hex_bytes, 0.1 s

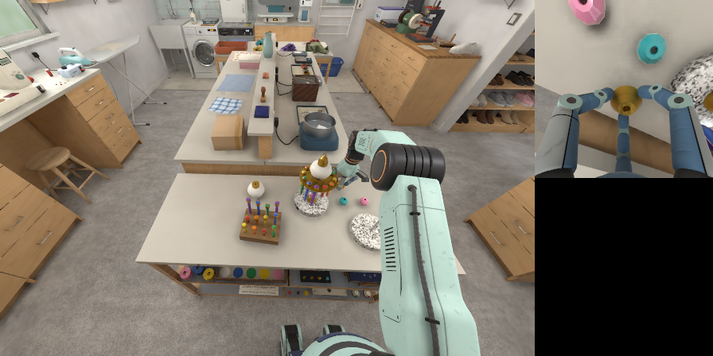R 353 688 574, 0 100 0, -100 0 0, 42, tips 0 -25 146, 27 16 146, -27 15 146. Base. Camera 742, 0 75 66, 100 0 0

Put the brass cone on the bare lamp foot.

85A7E96F2800800800CF5800800800800800800800800800800800800
